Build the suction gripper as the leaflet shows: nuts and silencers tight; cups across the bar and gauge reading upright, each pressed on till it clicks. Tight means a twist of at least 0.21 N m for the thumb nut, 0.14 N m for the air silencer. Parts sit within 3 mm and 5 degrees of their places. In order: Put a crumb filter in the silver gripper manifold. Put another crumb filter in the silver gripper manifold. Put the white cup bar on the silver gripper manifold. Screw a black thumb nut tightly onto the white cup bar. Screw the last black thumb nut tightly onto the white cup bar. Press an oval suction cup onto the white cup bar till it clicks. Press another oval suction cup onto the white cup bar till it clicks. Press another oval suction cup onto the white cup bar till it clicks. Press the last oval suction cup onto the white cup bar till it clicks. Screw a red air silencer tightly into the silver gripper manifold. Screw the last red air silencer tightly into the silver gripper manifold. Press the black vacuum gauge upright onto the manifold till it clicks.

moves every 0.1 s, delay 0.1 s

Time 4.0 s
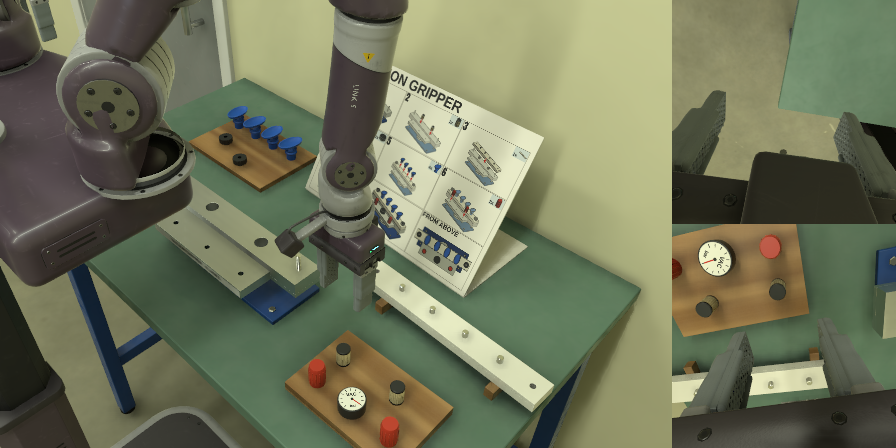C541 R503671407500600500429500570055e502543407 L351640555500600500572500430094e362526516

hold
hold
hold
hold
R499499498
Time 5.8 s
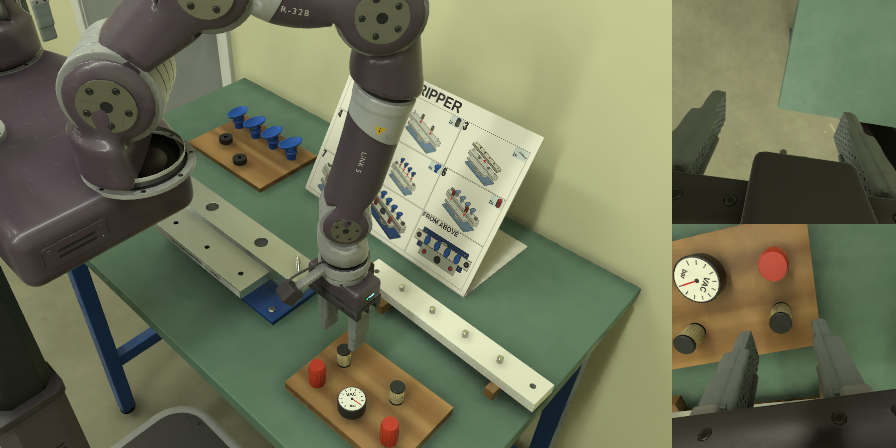C541 R503690404500600500429500570046e511564405 L351640555500600500572500430094e362526516

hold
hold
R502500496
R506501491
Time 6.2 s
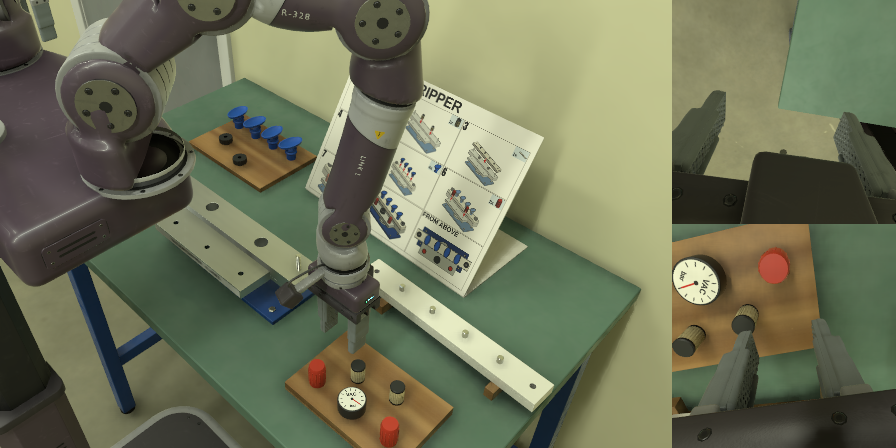C541 R503691404500600500429500570046e510564404 L351640555500600500572500430094e362526516

R510501486
R512502483
R510507486
R506512491500499500500
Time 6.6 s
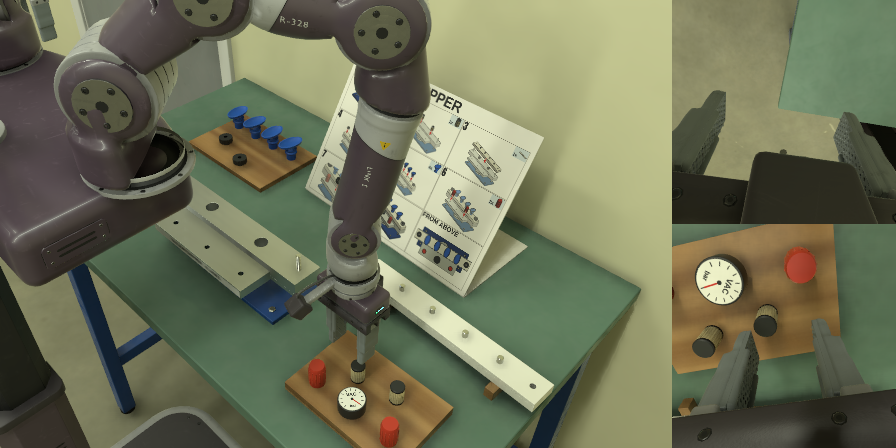C541 R507691399500600500429500570046e511565399 L351640555500600500572500430094e362526516

R504515495
R502515498
R500512500
R499508500
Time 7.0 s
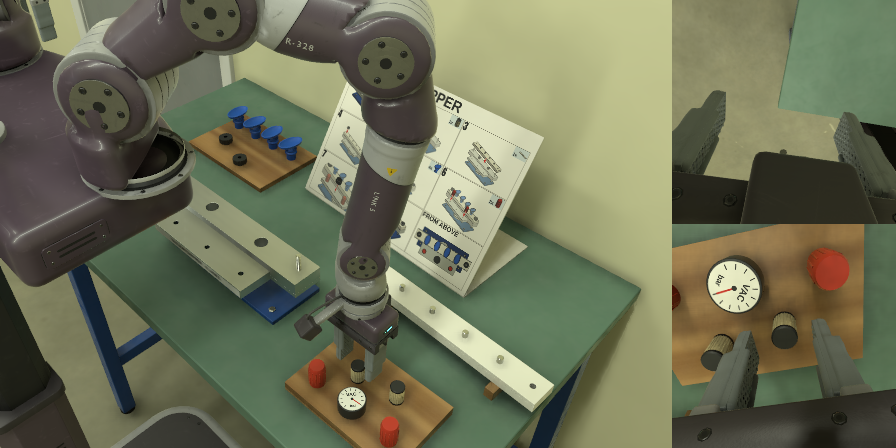C541 R509698396500600500428499569046e513572396 L351640555500600500572500430094e362526516

R499504500
hold
hold
hold
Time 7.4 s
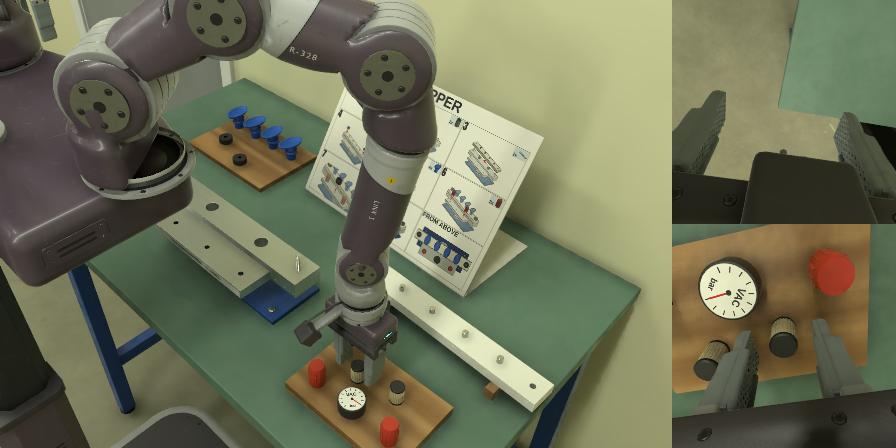C541 R508700397500600500428500569046e513573396 L351640555500600500572500430094e362526516

R500500499500500500495
hold
hold
R499499500500500500495
hold
